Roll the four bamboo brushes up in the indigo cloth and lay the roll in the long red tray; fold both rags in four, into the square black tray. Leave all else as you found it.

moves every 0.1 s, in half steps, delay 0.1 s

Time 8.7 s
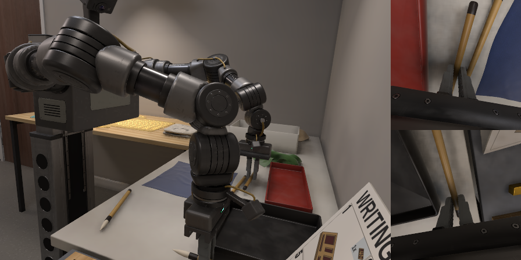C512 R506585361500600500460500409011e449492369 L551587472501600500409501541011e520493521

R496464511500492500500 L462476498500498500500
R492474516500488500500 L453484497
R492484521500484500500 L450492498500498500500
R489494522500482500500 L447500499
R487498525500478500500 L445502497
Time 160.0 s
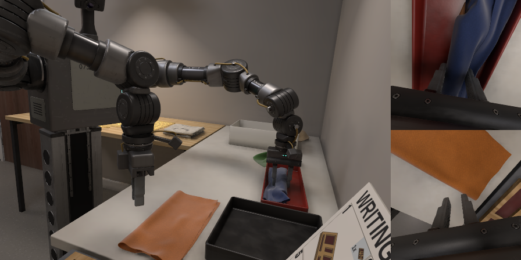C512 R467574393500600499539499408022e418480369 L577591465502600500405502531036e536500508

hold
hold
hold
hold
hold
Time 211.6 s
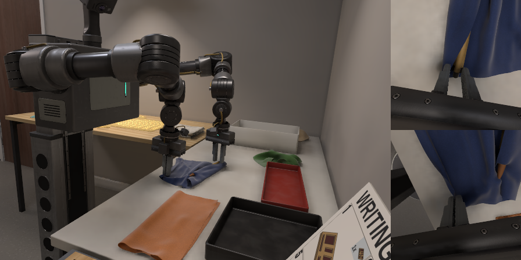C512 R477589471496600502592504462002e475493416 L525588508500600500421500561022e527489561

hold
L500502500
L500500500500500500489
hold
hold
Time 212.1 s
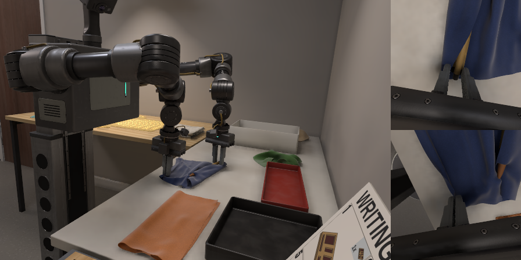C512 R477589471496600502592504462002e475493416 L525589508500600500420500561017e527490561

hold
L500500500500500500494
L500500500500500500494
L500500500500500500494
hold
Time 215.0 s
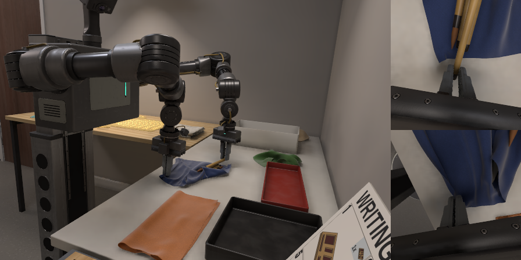C512 R477589471496600502592504462002e475493416 L533588517500600500420500561011e526488570

R497502501 L499494497
R493502500 L500486493498498499500
R488504500 L501480491500496500500
R487504502 L502478489500494500500
R487506502 L503480488500494500500
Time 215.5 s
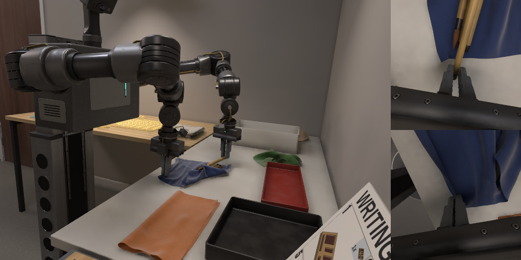C512 R475590471496600502592504462002e475494416 L533584516500600500419500559011e526486569

R487506502 L503484488500494500500
R487504502 L503488488500494500500
R486504501 L507490485500494500500
R487504502 L509490482500494500500
R487504502 L510492480500494500500
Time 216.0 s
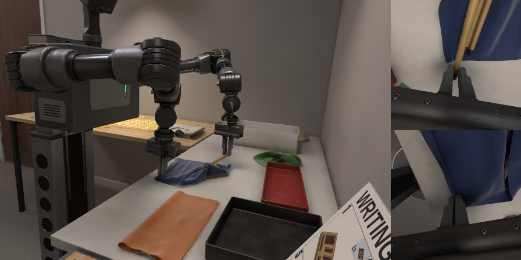C512 R472591472496600502592504462002e476495416 L535581512500600500416500554011e526484566

R487506502 L510496480500494500500
R487506502 L509498477500492500500
R489506503 L509500477500492500500
R490504501 L507504476498492499500
R493502500 L506510475498492499500
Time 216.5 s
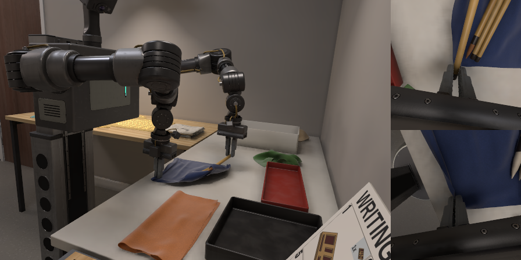C512 R469593472496600502592504462002e476497417 L537581506500600500412500548011e526485561

R495502501 L507514474500492500500
L507516476500492500500
R498502499 L508516479498492499500
L506518483498492499500
L502520485500492500500
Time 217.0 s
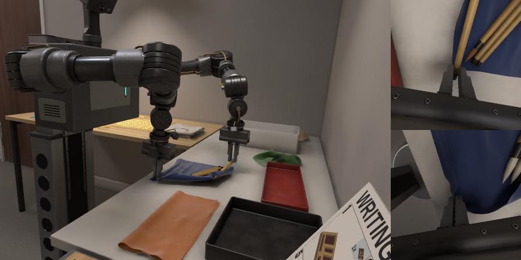C512 R468593472496600502592504462002e476497417 L539585500500600500409500542011e527489555

R499500502 L503520488500494500500
L502520489500494500500
R500502500 L502516492
L501512494498496499500e500502493
hold
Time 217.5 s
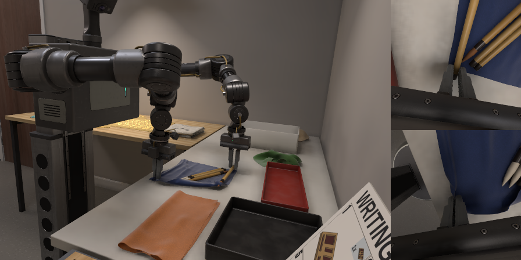C512 R468593472496600502592504462002e476497417 L540590498500600500407500538011e527492551

L500502500500500500500
hold
L500500500
hold
R498500499500500500514
R497500501500500500507
R496500502499498502513e501496505
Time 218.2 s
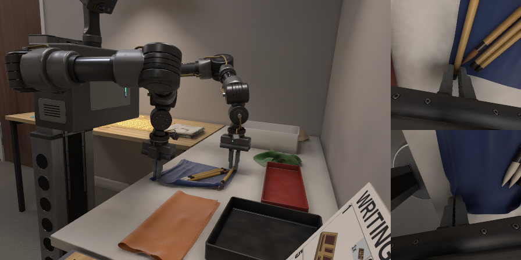C512 R468593472496600502592504462002e476497417 L540590498500600500407500538011e527492551

R495500504501498503500e500494507
R492498505502498504514
R491498504502498504500
R491498504502496504500
R490498505
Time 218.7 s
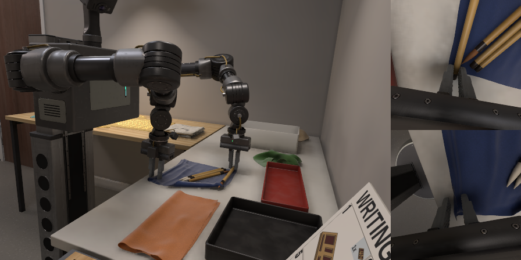C512 R466593473493600503593507464022e476497418 L540590498500600500407500538011e527492551

R487496506501496503500
R485494505501496503500
R487492506502496501505
R493486503501496498500
R500476500498496496500
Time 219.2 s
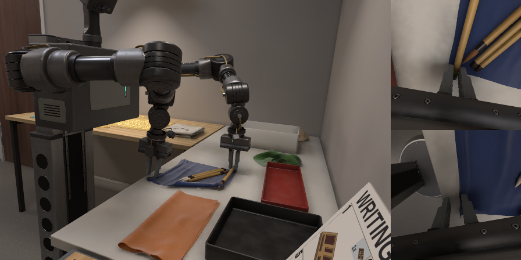C512 R463592475491600504594509467022e476496418 L540590498500600500407500538011e527492551

R509464496497494493500
R514458497496494491500
R518460494496494488500
R520466494496494491500
R525478489499490495500
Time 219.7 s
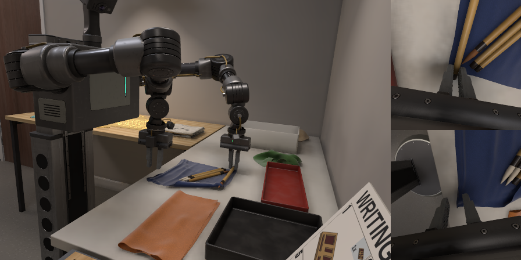C512 R466582474499600500596501472027e475486420 L540590498500600500407500538011e527492551

R534486490499486497503
R542492488500480500500
R550492486500474500497
R559492484500468500500
R564492483500464500500e494482494
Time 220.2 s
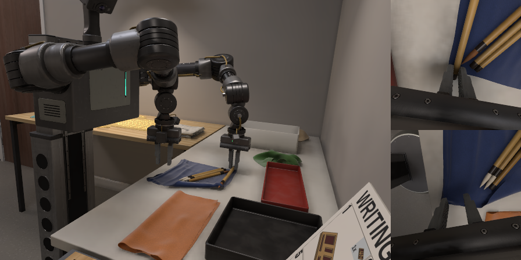C512 R477579471500600500599500489030e474483416 L540590498500600500407500538011e527492551

R567494482500462500500e496486495
R565494485499462497500e498492499
R559498487499462497500e500494504
R558498488501464498500
R553500490500468500505
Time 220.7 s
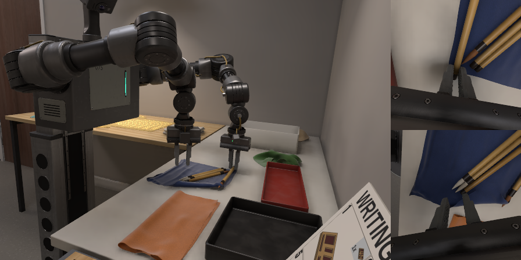C512 R494578467501600500597499523026e473481416 L540590498500600500407500538011e527492551

R548502494500472500500
R544506496498474499500
R543512498499474497500
R542514500501474498500
R542514500500476500500
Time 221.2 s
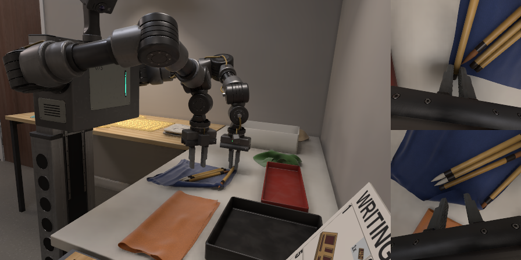C512 R506580466501600500588499547031e474482421 L540590498500600500407500538011e527492551

R535512500500480500500
R525510501501484498500
R515506502501490498503
hold
hold
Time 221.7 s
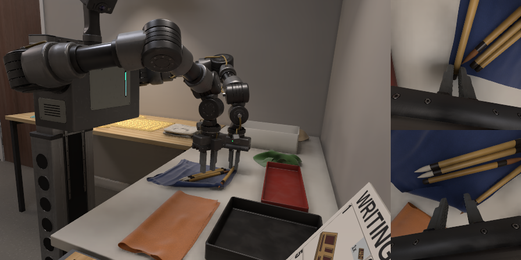C512 R514582466501600501580499560032e475484425 L540590498500600500407500538011e527492551

R498500499498500499495
hold
R500498500
hold
hold
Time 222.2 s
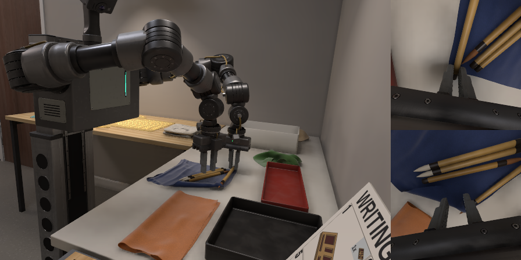C512 R514582466501600500580499560030e475484425 L540590498500600500407500538011e527492551

R506524501503500499500
R511544502504502498500
R511550502
R510540503502500497497
R507526504
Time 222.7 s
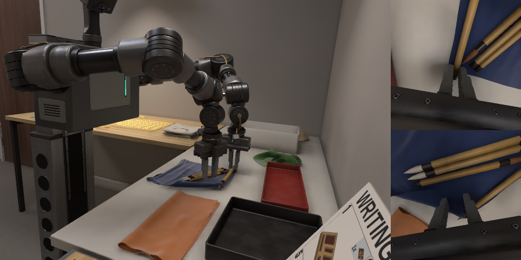C512 R515590467502600502581497559030e477491425 L540590498500600500407500538011e527492551

R505518503501500498507
hold
hold
R498500499
R498500499501500498494
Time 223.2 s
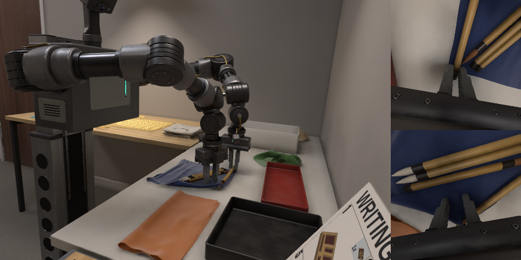C512 R516593467503600502580496559027e477493426 L540590498500600500407500538011e527492551

R497500498
R496500500501500498491
R496500500
R497502498501500498496e499494495
R495502497
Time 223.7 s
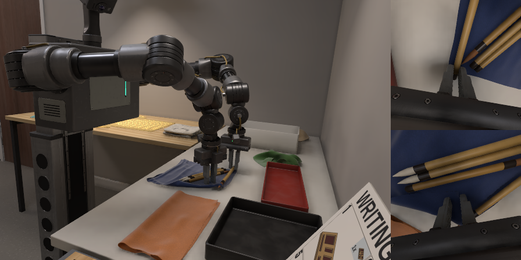C512 R516593467504600503580495559014e477492424 L540590498500600500407500538011e527492551

R493502496501500498496
R495502497502500497500
R498502496504500498497
R496502495504500498500
R495502497503500495504
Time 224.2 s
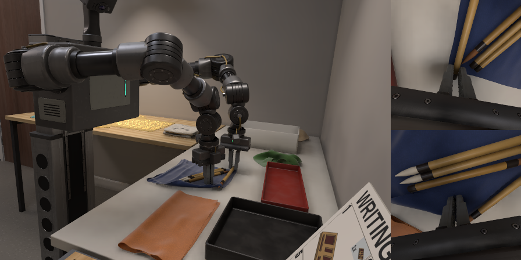C512 R515593466507600505580492559004e476492421 L540590498500600500407500538011e527492551

hold
hold
hold
R500502500500500500495
hold
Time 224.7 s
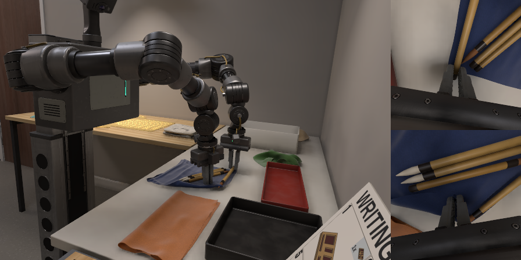C512 R514593466509599506580489559004e476492419 L540590498500600500408500538011e527492551

hold
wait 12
R500498500500496500500
R499496497499492502500 L502500501
R500490496497488501500
R500486496497486501500 L501500503
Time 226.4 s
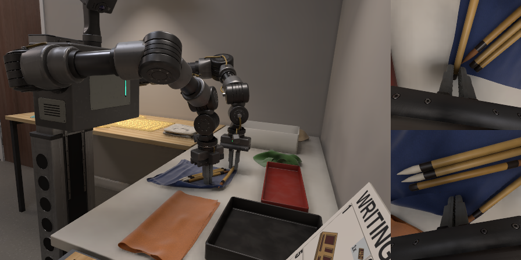C512 R514593465508600506578490562002e476491419 L540590498500600500408500538011e527492551

R499486495497484501500
R499486495497482501500 L501500503
R500486493496480502500 L501500503
R500488493496480502500 L502498504
R500490493496480502500 L502498504
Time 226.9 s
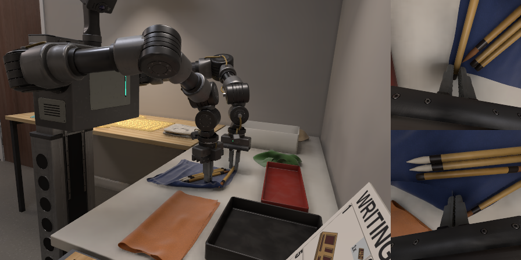C512 R514589464506600504567493574002e475487420 L540590499500600500407500538011e527492552

R498490492497476501500 L502498504
R497492489497474501500 L501500505
R497492486498470503500 L503500507
R498492485497468505500 L505500508
R500492484496468502500 L505500508
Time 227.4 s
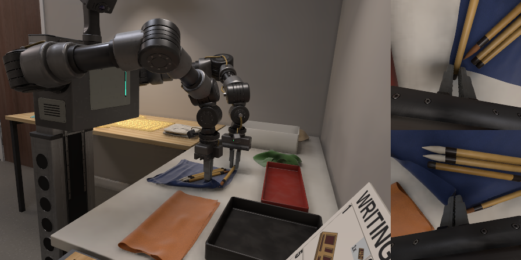C512 R513587461503600503548496588002e475483421 L541590500500600500407500538011e527492553

R500494484496466502500 L504500509
R501494482498466503500e497496493 L504498509
R501494482499466502500e498500492 L505498508
R501498482499468502500 L505498508
R502500485499468502500 L504498509
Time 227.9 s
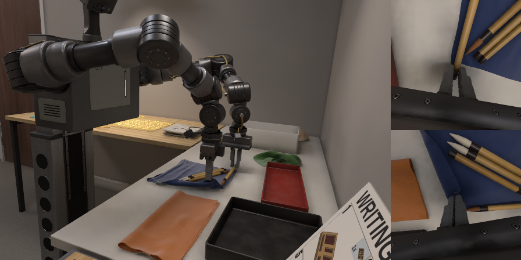C512 R514585457501600501519499598002e474482420 L542590502500600500407500538011e527492555

R502502485500466500500e500502493 L504498509
R503502483501466498500e499508483 L505500510
R504502481500468500500e498504485 L505500510
R505504480500468500500 L505498510
R507504481500468500500e499504490 L505498510
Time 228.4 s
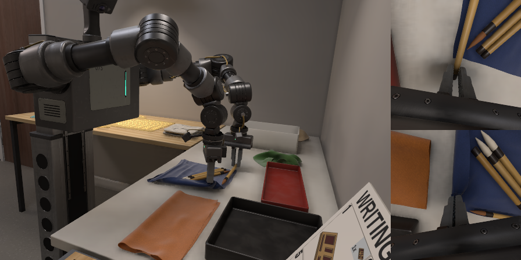C512 R514586453500600501489499599002e474482417 L544590505500600500407500538011e527491557

R506504483500468500500e499512486 L504498512
R506504483500470500500 L505498510
R506506483500472500500 L505498510
R505504484500472500500 L505496510
R506504487499472497500e500506493 L505496510
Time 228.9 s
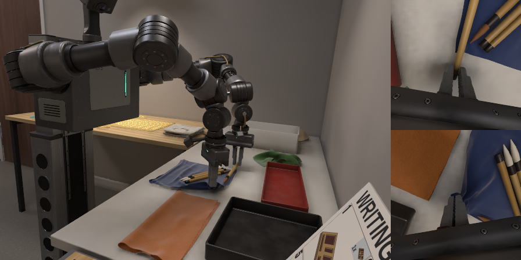C512 R516587448499600501462499592002e474483415 L545589508500600500407500538011e527491559

R506506487499472497500e500512488 L508496510
R504510486500472500500e501514491 L513496510
R504512486500472500500 L515494509
R504512489500472500500 L516496508
R503510490500474500500e501516491 L516496508
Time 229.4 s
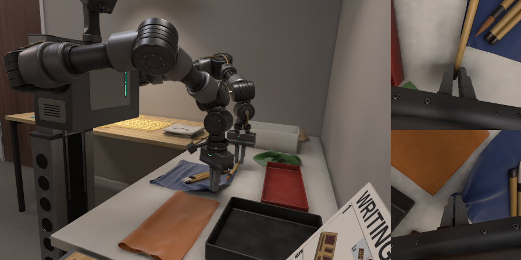C512 R517590445500600501439499579002e474486413 L548588510500600500407500538011e527490561

R502510492500476500500 L516496508
R503512490500480500500 L515496507
R502510492500484500500 L511496504
R500506496500486500500e500510496 L510496503
L506498501
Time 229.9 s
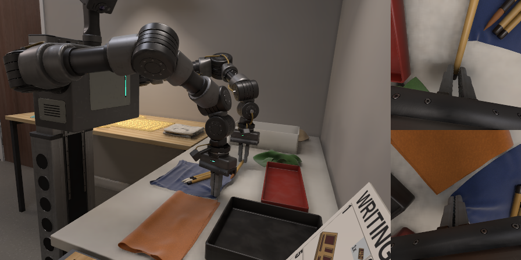C512 R517592443499600501425499567002e474489412 L552587512500600500407500538011e527490561

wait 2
R500500500
hold
R500500500500500500515
R502500497500500500507
R503500495500500500513
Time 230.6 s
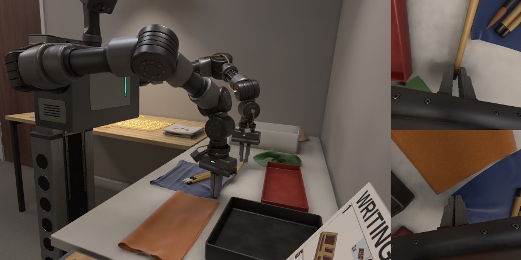C512 R517593443499600501424499565002e474489412 L553587512500600500407500538011e527490561

R505500496
R505498496500502500515
R508498495
R509498494
R510496495500502500500
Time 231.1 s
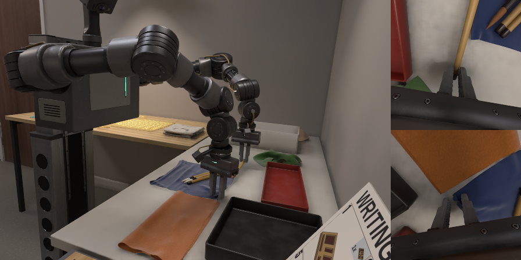C512 R519592441499600501425499566022e474489412 L553587512500600500407500538011e527490561

R512494496500502500505
R512492496
R509488496500502500500
R504480500
R501472505500502500505
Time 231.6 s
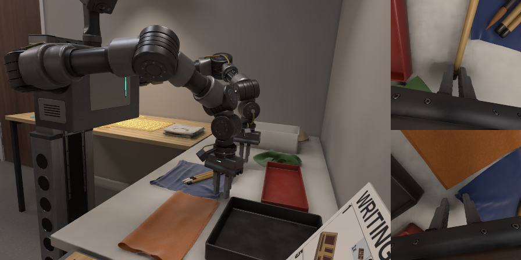C512 R522590440499600501426499567027e474488413 L553587512500600500407500538011e527490561

R497464512500502500500
R496462519500502500500
R495466523500502500500
R492476525500504500508
R489486533
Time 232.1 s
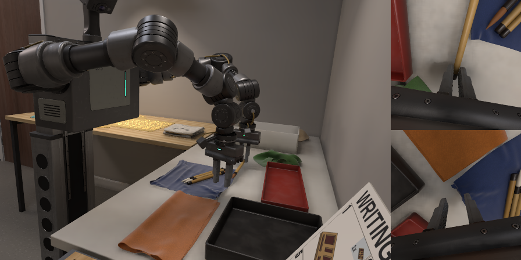C512 R521582444499600501427499568038e473483415 L553587512500600500407500538011e527490561

R489494542500504500504
R487500553500504500500
R485502563500506500506
R484502570500506500500
R481500575500506500505
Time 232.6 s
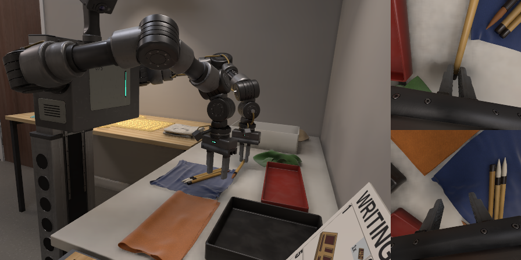C512 R518581457500600501430499572050e475483422 L553587512500600500407500538011e527490561

R481500575500506500500
R481500570500504500505
R487500560500504500500
R491502550
R493510538
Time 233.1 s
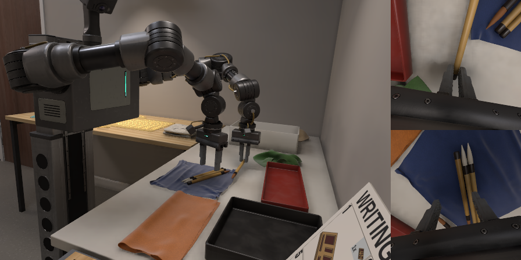C512 R514581475500600501433499575060e476484433 L553587512500600500407500538011e527490561

R497518528
R499524521
R501526514
R500516507
hold
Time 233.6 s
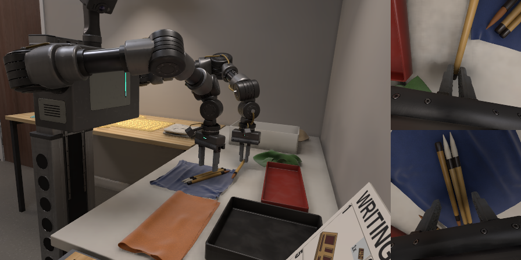C512 R513586482500600501433499575060e477489438 L553587512500600500407500538011e527490561

hold
hold
R500500500
R499506502500500500503
R499514502
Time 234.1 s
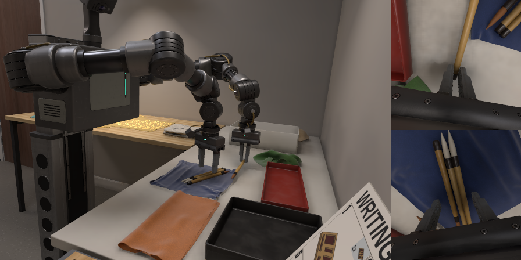C512 R513586482500600501433499575060e477489438 L553587512500600500407500538011e527490561

R497520501500500500497
R498526499
R498526499500500500493
R500522500
R500514500
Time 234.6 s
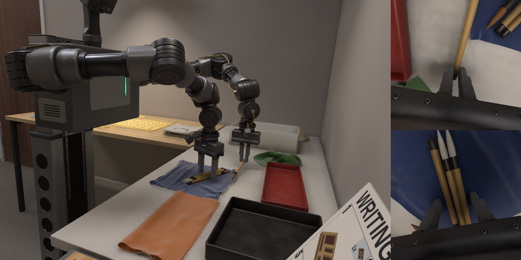C512 R513592482500600501433499575056e478493439 L553587512500600500407500538011e527490561

hold
hold
R498500499500500500496
hold
R500500500500500500497
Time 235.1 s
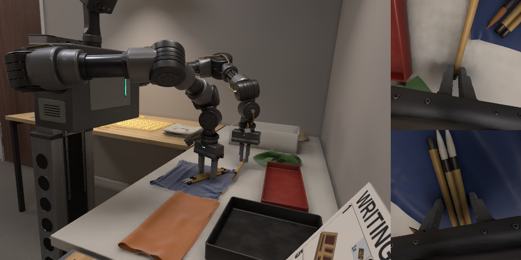C512 R513593482500600501433499575052e478494439 L553587512500600500407500538011e527490561

hold
R500500500500500500496
hold
R500500500500500500496
hold
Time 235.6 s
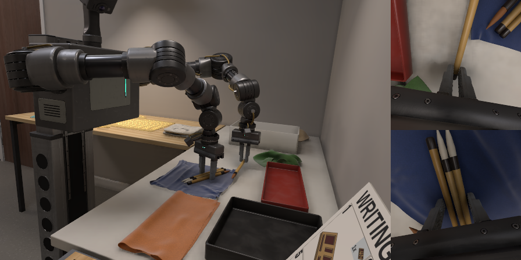C512 R513594482500600501433499575041e478494439 L553587512500600500407500538011e527490561

R500498500500500500497
hold
R498500499500500500496
hold
hold
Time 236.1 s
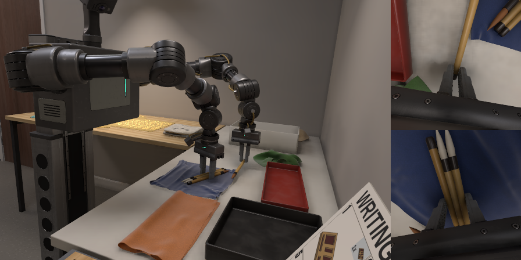C512 R513593482499600501433499575036e478494439 L553587512500600500407500538011e527490561

R500500500
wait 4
R501498498500496500500
R502496497500490500500
R503494495500486500500
R501496494500486500500
R502496492500484500500e501504491
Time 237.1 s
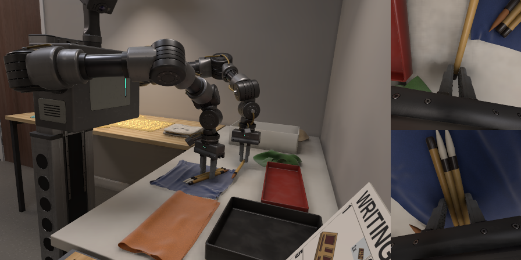C512 R513593481499600501428499570036e478493439 L553587512500600500407500538011e527490561

R502498492500482500500e501506487
R503500490500480500500e501508487
R503502490500480500500
R502502492500482500500
R502500492500482500500
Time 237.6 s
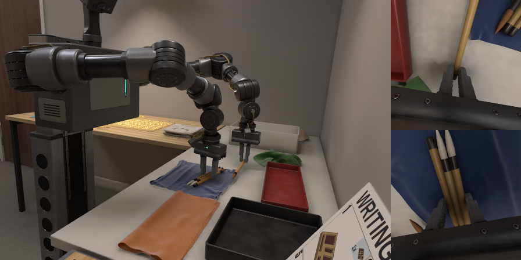C512 R514593479499600501417499556036e478494437 L553587512500600500407500538011e527490561

R502502492500482500500
R502502492500482500500
R502502492500484500500
R502502492500486500500e501506491
R501502494500488500500e501508491
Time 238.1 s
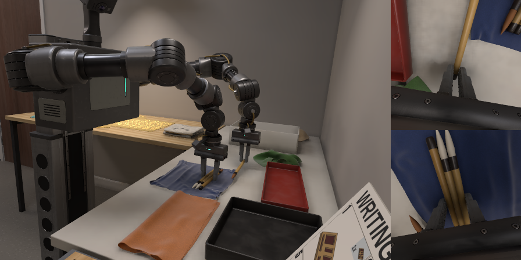C512 R515593477499600501410499543036e478494436 L553587512500600500407500538011e527490561

R500500496500492500500
R499500497500496500500
R498502499
hold
hold
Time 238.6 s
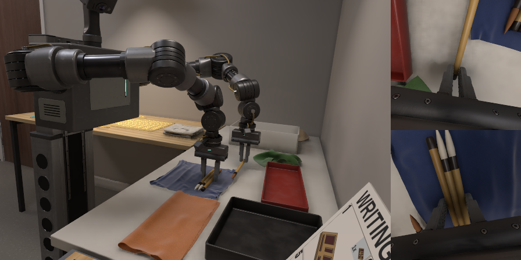C512 R514593476499600501408499538036e478494435 L553587512500600500407500538011e527490561

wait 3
R499500497500502500505 L498498499
R499500495500502500512 L497498498
R500500493500504500500 L497498498
R501498494500504500500 L497498498
R501494494500504500500 L496498500
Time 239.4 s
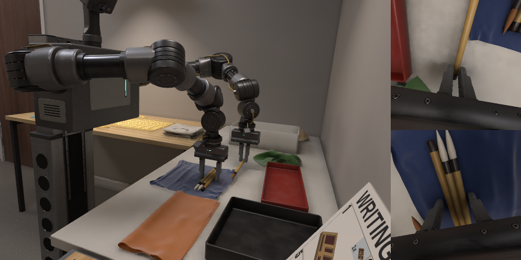C512 R515593475499600501409499541048e478494434 L552587512500600500407500538011e527490561

R500486493500506500500 L495498501
R500478493500506500500 L494498499
R501472491500506500497 L494498499
R501470491500508500500
R500466488500508500500 L496498500
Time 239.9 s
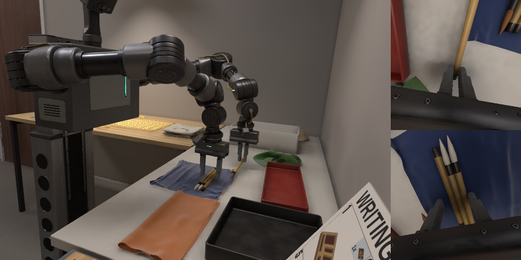C512 R515588473499600501411499546045e477490431 L551587512500600500407500538011e527490562

R499472490500508500500 L495498497
R499478490500510500500 L492498498
R499484490500512500500 L492500498499500502500
R499490490500512500500 L494500499
R499494490500516500503 L494500499
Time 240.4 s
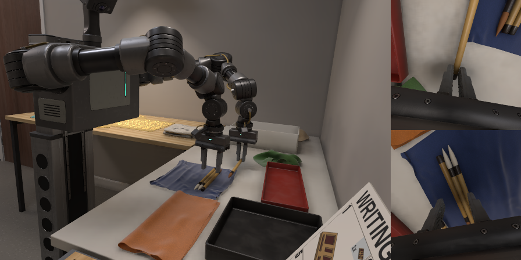C512 R515582470500600501416499554045e476487428 L549586511500600500407500538011e527490562

R501494491500520500497 L494498499
R502492489500522500500 L492498498
R500492488500524500493 L492498498
R500494488500528500500 L492498498
R499494490500530500500 L494498499
